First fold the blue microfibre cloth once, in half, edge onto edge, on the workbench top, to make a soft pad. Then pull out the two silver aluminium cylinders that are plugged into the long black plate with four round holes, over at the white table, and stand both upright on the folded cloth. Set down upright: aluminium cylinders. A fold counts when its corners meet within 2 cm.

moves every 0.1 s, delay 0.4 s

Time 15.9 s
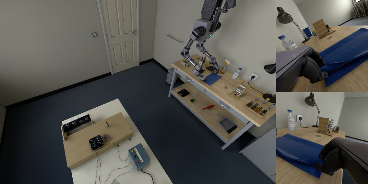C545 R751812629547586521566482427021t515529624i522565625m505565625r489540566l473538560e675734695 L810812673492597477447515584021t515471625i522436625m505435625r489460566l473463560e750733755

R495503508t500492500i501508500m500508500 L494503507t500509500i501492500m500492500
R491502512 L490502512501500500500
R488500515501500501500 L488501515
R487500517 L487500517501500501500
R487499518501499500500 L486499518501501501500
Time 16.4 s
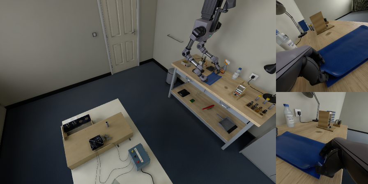C545 R750813631541587528566492426042t515519624i523575625m505575625r489540566l473538560e678734695 L809813674485598485447505584041t515481624i523425625m505425625r489460566l473463560e751734752

R487497517499496499500 L487496517500504500500
R488494515498494499500 L488494515500507500500
R492489510496490499500t500499500i500501500m500501500 L493489511500511500500m500499500
R497483505494487498500t501500500i500499500m500500501 L497482505498514498500m500501500
R500478501493485496500t500499500i500501500m500501500 L500478501497517498500t500501500i500499500m500499500
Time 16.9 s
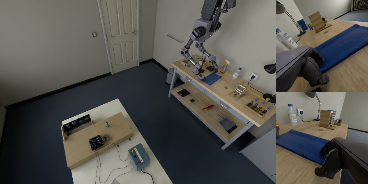C545 R744812639540587529568493427044t515518624i523576625m505576625r489540566l473538560e672731701 L803812682485598486449504586044t515483624i523424625m505424625r489460566l473463560e746730759

R500477500492484496500 L500477499497518498500
R501477499492483497500t500499500 L501477499498518497500
R501477498492483497500 L501477498498518497500
R502476495492485499500t500499500i500501500m500501500 L501476496499517498500t500501500i500499500m500499500
R502475491491486503500 L503475492500516497500
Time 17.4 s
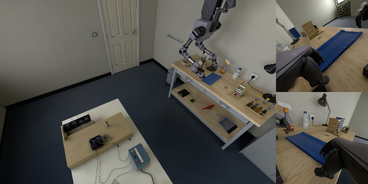C545 R742803641537588528583482446045t515517624i523577625m505577625r489540566l473538560e665730701 L801803685484598488473508596045t515483624i523423625m505423625r489460566l473463560e749729767

R502475486490487507500t500498500i500502500m500502500 L505474489501513496500t500502500i500498500m500499500
R502473483490488509500t500499500i500501500m500501500 L505473486502512495500t500501500i500499500
R502472482490489510500t500498500i500502500m500501500 L505474485503511495500t500502500i500498500m500498500
R502473482489489510500t500499500i500501500 L505474485503511495500t501500500i500499500m500499500
R502474482489489510500t500498500i500501500m500501500 L505474485503511495500t500502500i500499500m500498500
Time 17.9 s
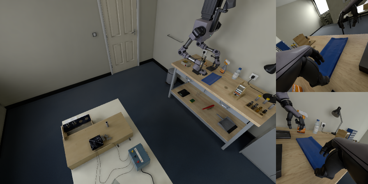C545 R742790638527594522594479474048t515516624i523578625m505578625r489540566l473538560e665731697 L802790683488599491502509600047t515484624i523422625m505422626r489460566l473463560e755731767

R502474482489489511500t500499500i500501500m500501500 L504473486503512495500i500499500m500499500
R502477485491491509500 L503478488503510496500t500501500
R503483489494493507500 L503484491502507497500
R501491494496495504500 L501491495501504498500
L501496498
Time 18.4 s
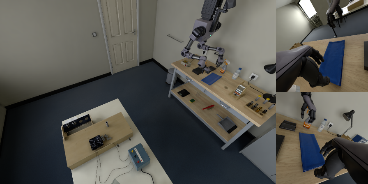C545 R742775626505600504600495499052t515513624i523580625m505580625r489540566l473538560e678735693 L805775675498600498526502597052t515487624i523420625m505420626r489460566l473463560e755735752

hold
hold
hold
R500500500 B499497500
L500500500 B498491500
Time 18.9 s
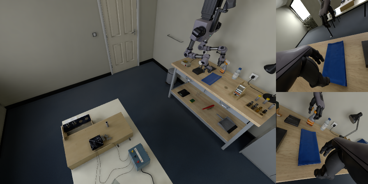C545 R742772624500600500600500505052t515513624i524580625m505580625r489540566l473538560e685736692 L806771673500600500530500595052t515487624i524420625m505420626r489460566l473463560e756736746

B497483500
B496474500
B494466500
B493458500
B492452501
B491445501
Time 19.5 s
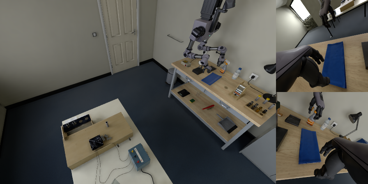C545 R737772621500600500600500505052t515513624i524580625m505580625r489540566l473538560e679736689 L800771670500600500530500595052t515487624i524420625m505420626r489460566l473463560e750736743

B490441500
B489435500
B488433501
B487430501
B487429500
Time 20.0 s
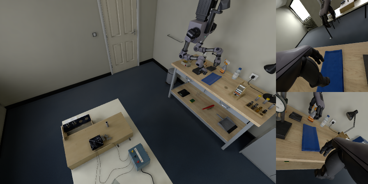C545 R716772611500600500600500505052t515513624i524580625m505580625r489540566l473538560e656736676 L780771659500600500530500595052t515487624i524420625m505420626r489460566l473463560e726736730

B488427500
B488429501
B488431501
B488434500
B489436500
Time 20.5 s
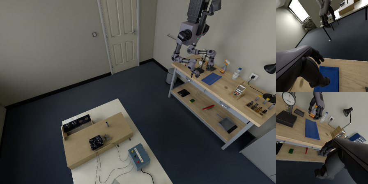C545 R683772593500600500600500505052t515513624i524580625m505580625r489540566l473538560e623736659 L747771642500600500530500595052t515487624i524420625m505420626r489460566l473463560e693736713

B490442501
B491447501
B492452500
B493460500
B494467500
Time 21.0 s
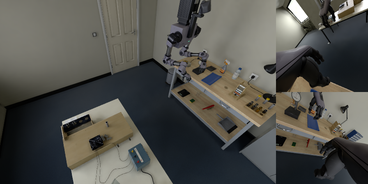C545 R652772576500600500600500505052t515513624i524580625m505580625r489540566l473538560e592736642 L715772625500600500530500595052t515487624i524420625m505420626r489460566l473463560e662736697

B496475500
B497484500
B499492500
B500496498
B502492492
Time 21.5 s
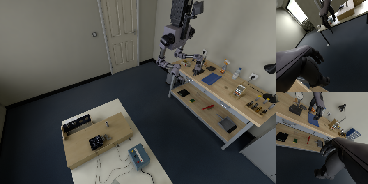C545 R631772566500600500600500505052t515513624i524580625m505580625r489540566l473538560e574736633 L694772615500600500530500595052t515487624i524420625m505420626r489460566l473463560e644736687

B504483484
B507474476
B508466468
B509459462
B510453456
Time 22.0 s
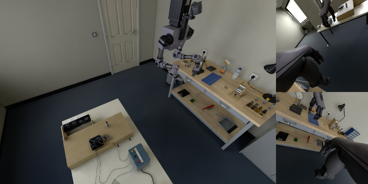C545 R626772562500600500600500503052t515513624i524580625m505580625r489540566l473538560e569736630 L690771610500600500532500595052t515487624i524420625m505420626r489460566l473463560e641736683

B512447450
B513442445
B513436439
B511433436
B511431435
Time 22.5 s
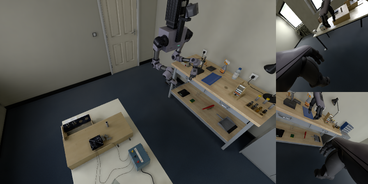C545 R601772546500600500600500490052t515513624i524580625m505580625r489540566l473538560e552736619 L671772585500600500544500590052t515487624i524420625m505420626r489460566l473463560e630736662

B512429433
B514429433
B514429432
B514430433
B514432436
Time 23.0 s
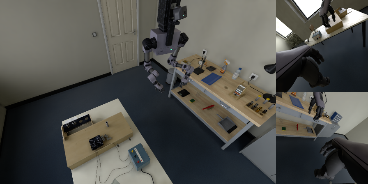C545 R552772526500600500595500468052t515513624i524580625m505580625r489540566l473538560e520736609 L629772549500600500563500578052t515487624i524420625m505420626r489460566l473463560e606736632

B513436439
B513439441
B512445448
B511451454
B509457459
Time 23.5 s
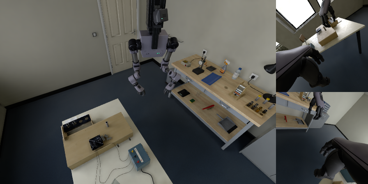C545 R497772518500600500584499446052t515513624i524580625m505580625r489540566l473538560e486736606 L577771521500600500580500560052t515487624i524420625m505420626r489460566l473463560e575736607

B508464465
B507472473
B506479480
B504487487
B502495494
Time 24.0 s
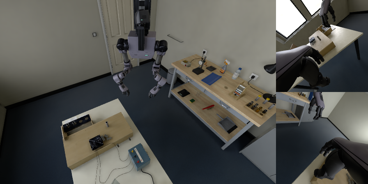C545 R456771520500600500573500432052t515513624i524580625m505580625r489540566l473538560e463736609 L535772509500600500589500545052t515487624i524420625m505420626r489460566l473463560e551736595

B504497495
B510495489
B518490481
B526486473
B533482466
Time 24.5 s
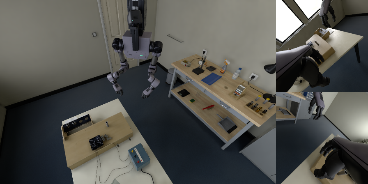C545 R444772522500600500569500428052t515513624i524580625m505580625r489540566l473538560e457736609 L523772506500600500592500540052t515487624i524420625m505420626r489460566l473463560e544736592

B540478458
B545475452
B549472447
B553470443
B557467438
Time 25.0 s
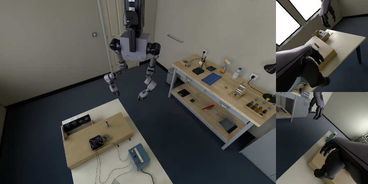C545 R426772516500600500561500421052t515513624i524580625m505580625r489540566l473538560e448736601 L502772492500600500595500530052t515487624i524420625m505420626r489460566l473463560e533736575

B559466436
B561464434
B563463431
B563463431
B563463432
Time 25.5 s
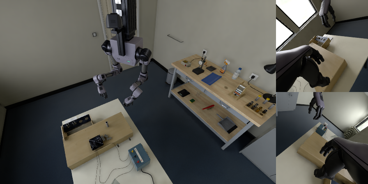C545 R393771509500600499545499411052t515513624i524580625m505580625r489540566l473538560e428736589 L463771471500600500599500511052t515487624i524420625m505420626r489460566l473463560e506736544

B561465434
B558467437
B555469441
B552470444
B547473449
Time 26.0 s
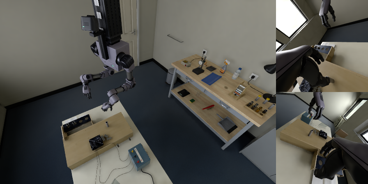C545 R348771512500600499521500402052t515513624i524580625m505580625r489540566l473538560e402736579 L407771457500600500599500486052t515487624i524420625m505420626r489460566l473463560e466736517

B542476455
B537480460
B530484468
B523487475
B516491483
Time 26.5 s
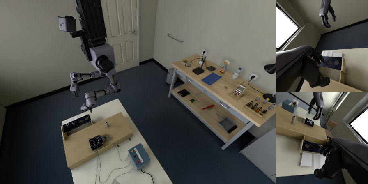C545 R313772522500600500501500400052t515513624i524580625m505580625r489540566l473538560e380736577 L359772457500600500594500466052t515487624i524420625m505420626r489460566l473463560e431736503

B509496490
hold
hold
hold
hold
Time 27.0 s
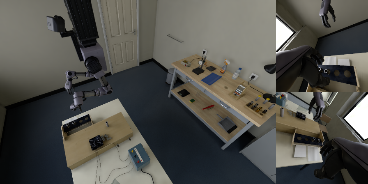C545 R297771529500600500491500400052t515513624i524580625m505580625r489540566l473538560e371736577 L336771460500600500590500457052t515487624i524420625m505420626r489460566l473463560e415736499

hold
hold
L495506498
L489513496
L479523493
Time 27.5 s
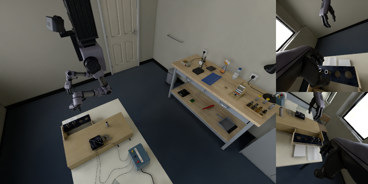C545 R297772529500600500491500400052t515513624i524580625m505580625r489540566l473538560e372736577 L337771460500600500590500457052t515487624i524420625m505420626r489460566l473463560e416736499

L472531490
L467537488
L466538488
L468539491
L472538494
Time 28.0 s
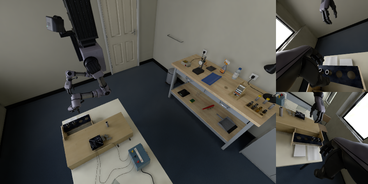C545 R297772529500600500491500400052t515513624i524580625m505580625r489540566l473538560e372736577 L329781457500600500590500457052t515487624i524420625m505420626r489460566l473463560e410737495

L477537497
L482533500
L488525502
L493517502
L497508501
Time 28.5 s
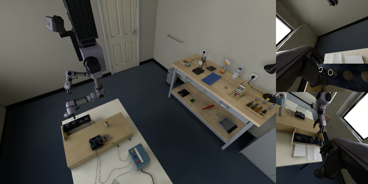C545 R297772529500600500491500400052t515513624i524580625m505580625r489540566l473538560e372736576 L313801452500600501590500457052t515487624i524420625m505420626r489460566l473463560e396738487

hold
hold
hold
L499505500i500501500m500501500
L499510500t500499500
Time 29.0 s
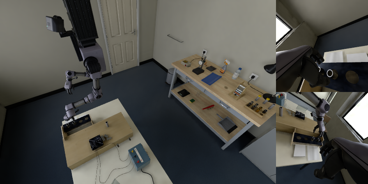C545 R297772529500600500491500400052t515513624i524580625m505580625r489540566l473538560e372736577 L310809453500600500590500457052t515487624i524420625m505420626r489460566l473463560e392737485

L499516500t500495500i500502500m500502500r500500499l500500499
L500519500t500499500i500501500r500501500l500500499
L500521500t500497500i500502500m500502500
L500520500t500493499i500504500m500505499r500500498l500500498
L500519499t500499500i500501500m500501500r500499500l500500501
L500518499t500502500
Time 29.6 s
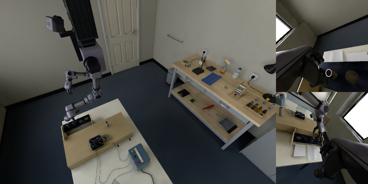C545 R297772529500600500491500400052t515513624i524580625m505580625r489540566l473538560e372736577 L309814453500600500590500457048t515484625i523421625m505421626r489460566l473462559e390737484

L501513500r500500501
L500508500
hold
hold
hold
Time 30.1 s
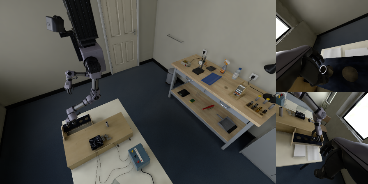C545 R297772529500600500491500400052t515513624i524580625m505580625r489540566l473538560e372736577 L309824453500600500590500457045t515483624i523423625m505423625r489460566l473463560e387737480

Lt500496500i500503500m500504500
Lt500493500i499507500m500507500
Lt500490500i499510500m500510500
Lt500489500i499511500m500511500
Lt500490500i500505500m500506500
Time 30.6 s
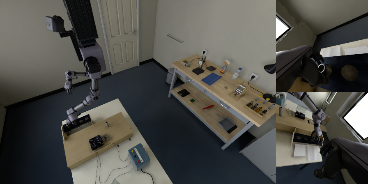C545 R297772529500600500491500400052t515513624i524580625m505580625r489540566l473538560e372736577 L309825453500600500590500457042t515482624i523424625m505425626r489460566l473462560e387736480

Lt500496500i500505500m500505500
Lt500497499i500502500m500503499
Lt501489496i500506498m500507497r500500498l500500498
Lt502480493i499509497m500510495r500500497
Lt502479493i499509497r500500497l500500497
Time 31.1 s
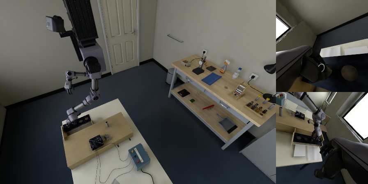C545 R297772529500600500491500400052t515513624i524580625m505580625r489540566l473538560e372736577 L309825453500600500590500457023t515473625i522435626m505435626r489460566l473462560e387736480

L500500500t502479493i499510497m500511496r500500497
Lr500500497l500500498
Lr500500497l500500498
Lr500500497l500500498
hold
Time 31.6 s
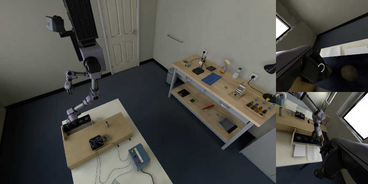C545 R297772529500600500491500400052t515513624i524580625m505580625r489540566l473538560e372736577 L309825453500600500590500457020t515471624i522436625m505436625r489460562l473462556e387736480

L500498500m500511495r500499497l500499498
L500495500
L500489500
L500482500r500499499l500499498
L500477499
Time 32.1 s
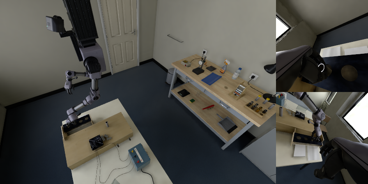C545 R297772529500600500491500400052t515513624i524580625m505580625r489540566l473538560e372736577 L309825453500600500590500457020t515471624i522436625m505436626r488459558l473462554e387736480

L501474499
R498501498 L502469499
R495503496 L503462498
R489507490 L505457497
R482512484 L506454496
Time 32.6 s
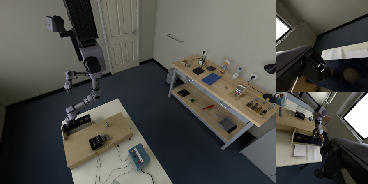C545 R297772529500600500491500400052t515513624i524580625m505580625r489540566l473538560e372736577 L310815453500600500590500457020t515471624i522436625m505436625r488458556l472461551e391737483

R476516479 L505452496
R472518476 L505451496
R471519475 L505451497
R471519475 L505450496
R471519475 L504450496
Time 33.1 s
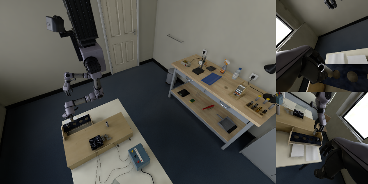C545 R290777523500600500491500400052t515513624i524580625m505580625r489540566l473538560e364737572 L312793451499600499590500457020t515471624i522436625m505436625r488458556l472461551e396738488

R471519475 L504450496
R472518476 L505452497
R473518477 L505454497
R477516480 L503460497
R483511485 L502471497
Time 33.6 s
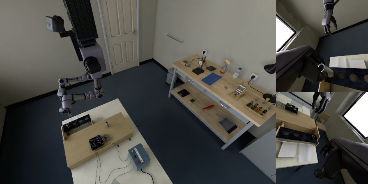C545 R275787509500600500491500400052t515513624i524580625m505580625r489540566l473538560e348737562 L315767450499600499590501457020t515471624i522436625m505436625r488458556l472461551e394737488

R492506493 L501484499
R497502498 L501494500
hold
R500500500
hold
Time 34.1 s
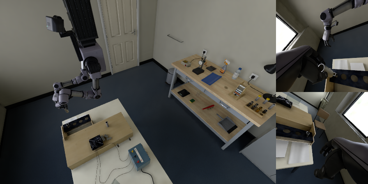C545 R264794500500600500491500400052t515513624i524580625m505580625r489540566l473538560e336735556 L317749448499600500590500457020t515471624i522436625m505436625r488458556l472461551e389737484

Lt501480494r500499500l500499499
B500500501
B500500508
B500500521
B500500536
B500500550
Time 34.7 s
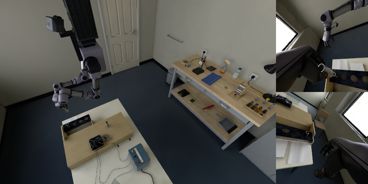C545 R264794500500600500491500400052t515513624i524580625m505580625r489540566l473538560e336735556 L317749448500600500590500457020t515471624i522436625m505436625r488457556l472460551e389737484

B500500561
B500500570
B500500572
B500500573
L500500500500500499500 B500500570
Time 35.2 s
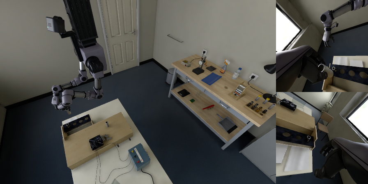C545 R272794480500600500508500400052t515513624i524580625m505580625r489540566l473538560e334735548 L332749438499600500596501473020t514471624i522436625m505436625r488457556l472460550e397737485

B500500563
B500500555
B500500542
B500500528
B500500512
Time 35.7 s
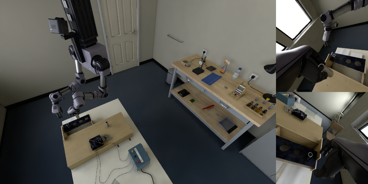C545 R289794453500600500533500406052t515513624i524580625m505580625r489540566l473538560e332735534 L358749427500600500600500498020t514471624i522436625m505436625r488457556l472460550e409737489

hold
hold
R500507500 B500500501
R500516500
R499527500
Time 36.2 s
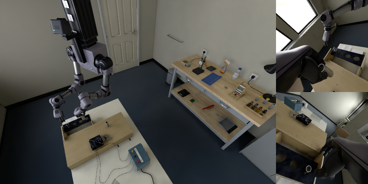C545 R295794447500600500539500408052t515513624i524580625m505580625r489540566l473538560e332735529 L366749426500600500600500505020t514471624i522436625m505436625r488457556l472460550e412737491

R498536500t500501500
R499541501i500499500m500499500
R500538500t500502500i500498500m500498500
R500533500t500503500
R499527500t501509499i500496499m500496499r500500498l500500498
